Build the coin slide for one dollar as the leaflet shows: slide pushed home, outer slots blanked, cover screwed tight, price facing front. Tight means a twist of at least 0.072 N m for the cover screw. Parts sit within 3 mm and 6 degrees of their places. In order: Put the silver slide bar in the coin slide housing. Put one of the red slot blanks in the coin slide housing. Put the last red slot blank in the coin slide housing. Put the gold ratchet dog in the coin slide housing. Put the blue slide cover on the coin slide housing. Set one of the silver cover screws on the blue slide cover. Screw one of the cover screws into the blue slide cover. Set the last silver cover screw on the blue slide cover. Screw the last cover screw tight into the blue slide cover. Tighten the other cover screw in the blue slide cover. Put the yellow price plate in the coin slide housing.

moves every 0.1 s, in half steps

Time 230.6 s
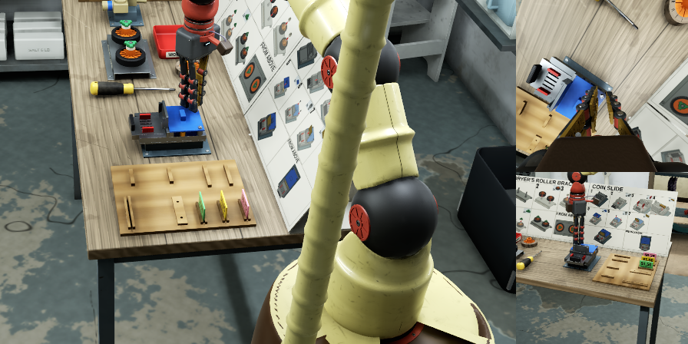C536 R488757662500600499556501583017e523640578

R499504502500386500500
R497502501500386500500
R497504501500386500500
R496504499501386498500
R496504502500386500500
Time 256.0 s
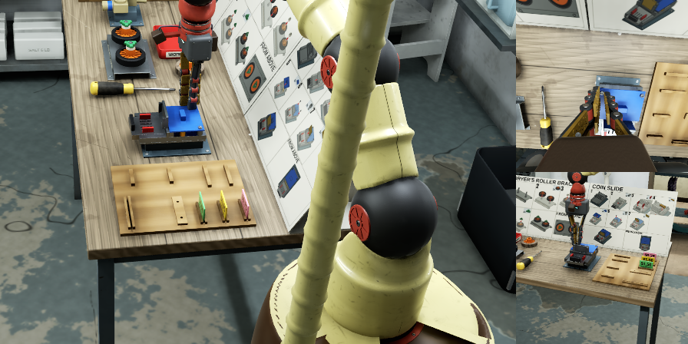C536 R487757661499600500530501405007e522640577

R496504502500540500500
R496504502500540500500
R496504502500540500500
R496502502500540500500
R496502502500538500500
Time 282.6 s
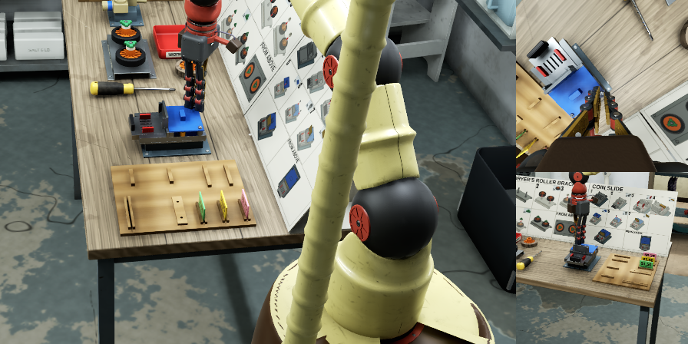C536 R489757661500600499542501591007e523639577

R496504502500540500500
R496504502500540500500
R496504502500540500500
R496504502501540498500
R496504502501540498500
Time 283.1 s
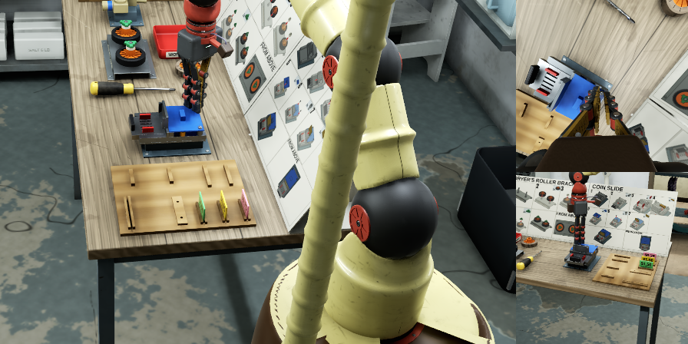C536 R489757661500600499571501571007e523639577

R496504502500540500500
R496504502500540500500
R496504502500540500500
R496504502501538498500
R497504501501524498500
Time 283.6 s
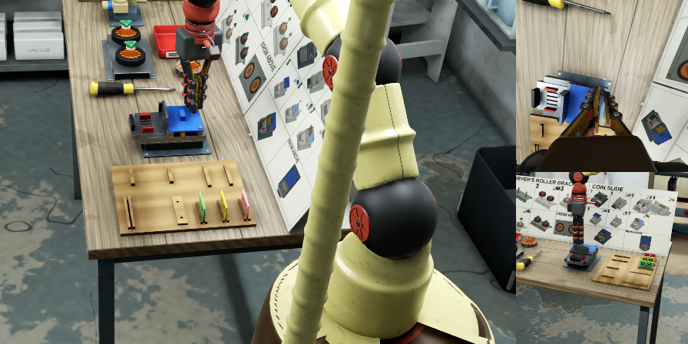C536 R489757661500600499590500543007e523639577

hold
R499504502500502500500
hold
R499504502500502500500
R499504502500516500500
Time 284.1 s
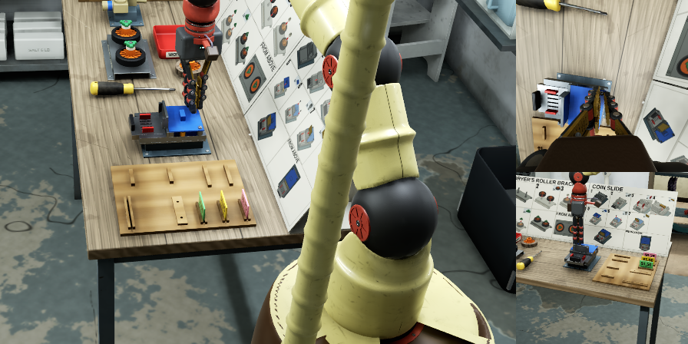C536 R489757661499600500591501541007e523639577

R497504501500530500500
R497504501500538500500
R497504501501540498500
R497504501501540498500
R496504499498540499500
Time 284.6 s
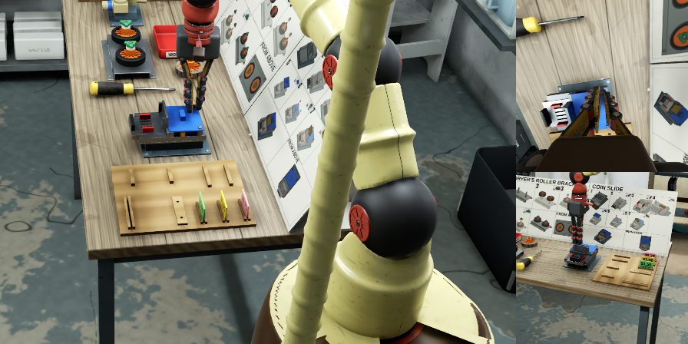C536 R488757660499600500600501508007e523639577

R496504499498540499500
R496506499500540500500
R496506502500540500500
R496506502500538500500
R496506502498526499500
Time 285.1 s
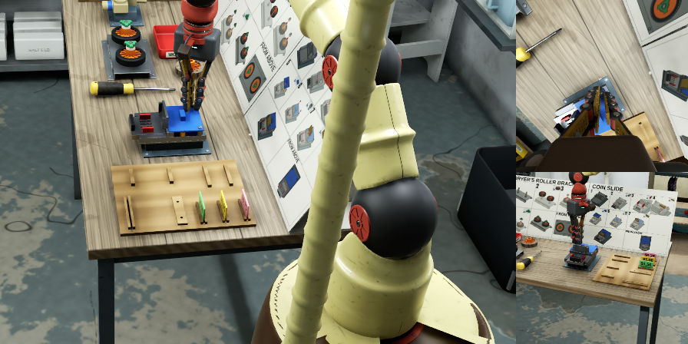C536 R488757660499600500597501474007e523639577

R497506501
R497506501500502500500
hold
hold
R497506501500516500500
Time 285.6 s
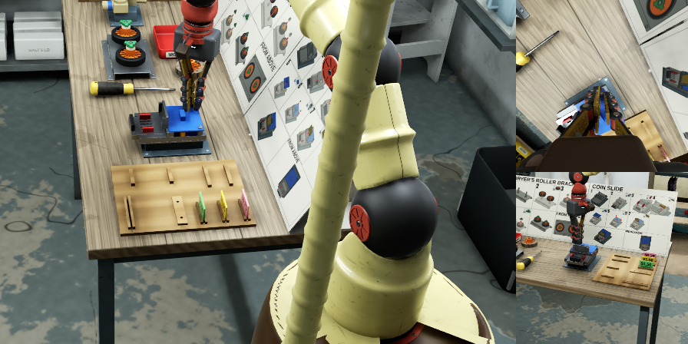C536 R488757660499600500596501471007e523639577

R497506501500532500500
R496504502498540499500
R496504502499540497500
R494504501501540498500
R494504501500540500500
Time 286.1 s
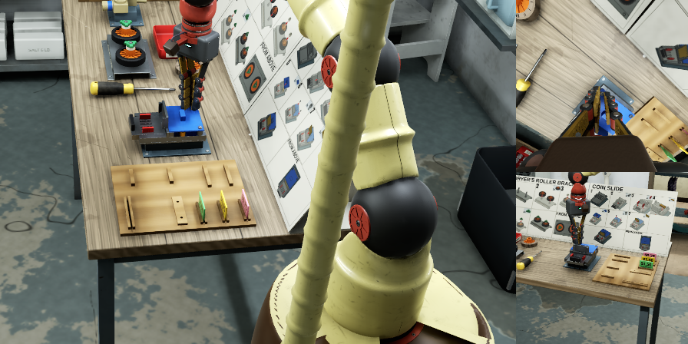C536 R487757661500600501580501440007e522639577

R494504501500540500500
R494504501500540500500
R496504502500540500500
R496504502500538500500
R496504502500524500500
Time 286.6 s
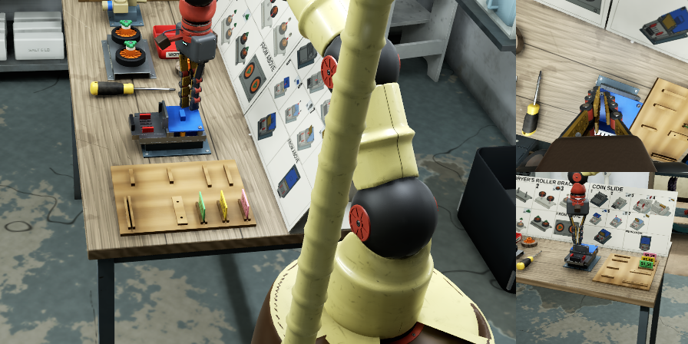C536 R487757661500600500555501417007e522640577

hold
hold
R496504502500516500500
R496504502500532500500
R496504502500540500500
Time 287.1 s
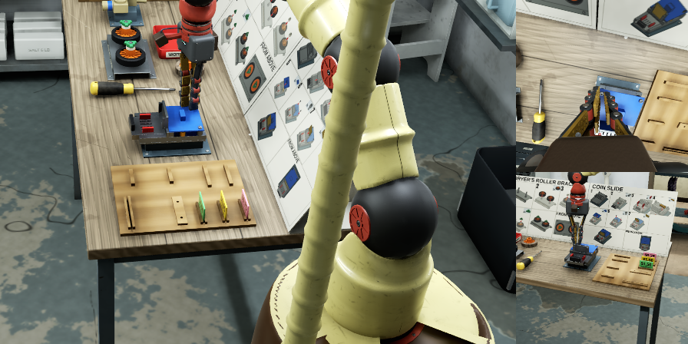C536 R487757661500600501542501409007e522640577

R496504502500542500500
R496504502500542500500
R496504502498542499500
R496504502498540499500
R496504502500540500500
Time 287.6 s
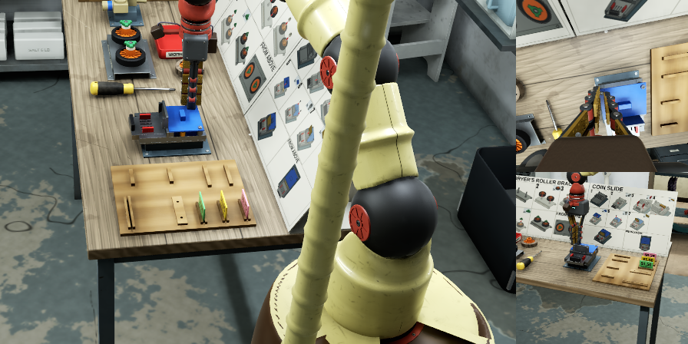C536 R487757661500600500506500400007e522640578

R496504502500540500500
R498504503500540500500
R498504503500540500500
R498504503500540500500
R498504503500542500500
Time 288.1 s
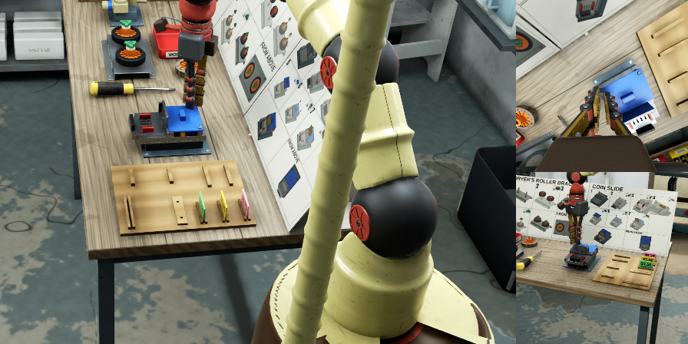C536 R487757662500600500471500404007e522641578

R497504505500542500500
R497504505501540498500
R497504505501540498500
R497504505500540500500
R497504505500540500500
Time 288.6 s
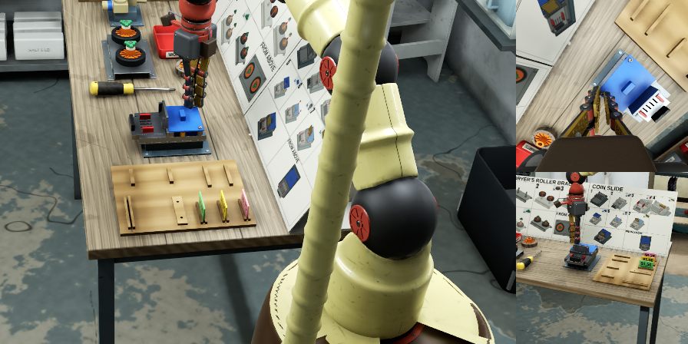C536 R487757662500600500439500421007e522641578

R497504505500540500500
R498504503500538500500
R498504503500524500500
hold
R497504501501502498500
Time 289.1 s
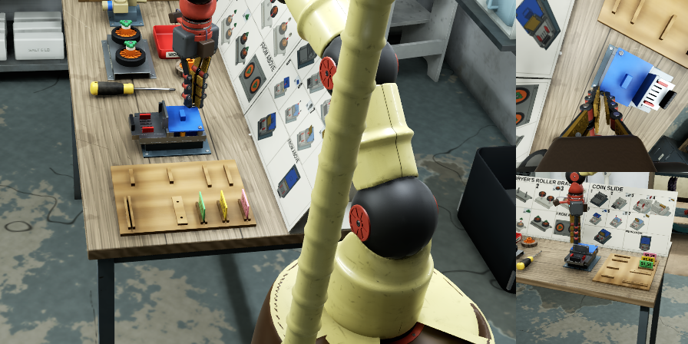C536 R487757663500600500423500436007e522642579

hold
hold
R496504502500500500514
R496504502500500500507
hold
hold
